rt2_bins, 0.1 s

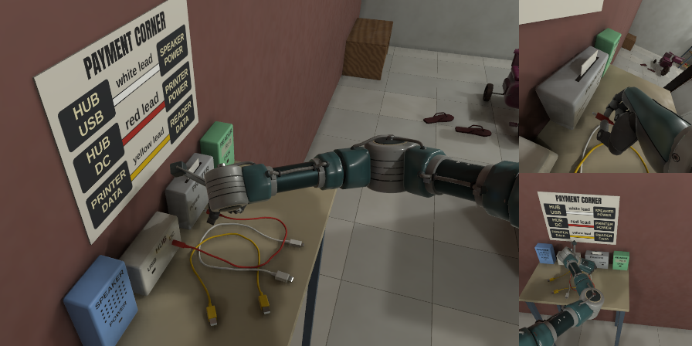R 682 -212 30, 31 4 -95, 13 -99 0, 1, tips 19 35 106, 19 55 108, 7 46 63, -11 44 55, -23 42 51. Base. Camera 286 395 702, 34 -72 -61, -90 -43 0

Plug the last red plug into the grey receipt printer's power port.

0 132 129 128 128 128 128 255 128 128 128 128 128 128 128 128 128 128 128 128 128 128 128 128 128 128
